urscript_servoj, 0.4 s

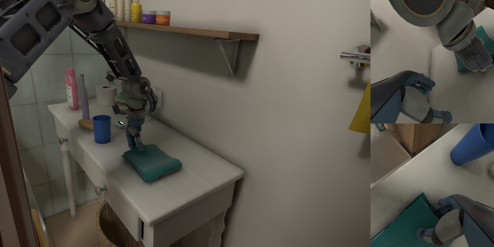R joints -33 45 -13 103 11 34 -71, 630 20 796, -4 -64 -77, 6 76 -64, 32, tips 12 17 105, 17 62 106, 4 62 105, -10 58 102. L joints 41 44 40 101 20 29 -88, 727 147 892, 3 -1 -100, -53 84 -3, 55, tips 13 -5 104, 17 -73 105, 4 -73 105, -10 -74 103. Torso joints 487. Camera 259 -616 1200, 63 68 -38, 76 -65 8
servoj([-0.5749, 0.7879, -0.2204, 1.7971, 0.1888, 0.5937, -1.2453]) # right
rq_move(153) # right
set_thumb([0.012, 0.017, 0.105]) # right
set_index([0.017, 0.062, 0.106]) # right
set_middle([0.004, 0.062, 0.105]) # right
set_ring([-0.010, 0.058, 0.102]) # right
servoj([0.7193, 0.7605, 0.6933, 1.7715, 0.3546, 0.5072, -1.5423]) # left
rq_move(80) # left
set_thumb([0.013, -0.005, 0.104]) # left
set_index([0.017, -0.073, 0.105]) # left
set_middle([0.004, -0.073, 0.105]) # left
set_ring([-0.010, -0.074, 0.103]) # left
set_torso([0.487])

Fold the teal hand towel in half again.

servoj([-0.5933, 0.7794, -0.2250, 1.7814, 0.1851, 0.6193, -1.2252]) # right
rq_move(142) # right
set_thumb([0.013, 0.014, 0.104]) # right
set_index([0.017, 0.063, 0.106]) # right
set_middle([0.004, 0.064, 0.105]) # right
set_ring([-0.011, 0.063, 0.102]) # right
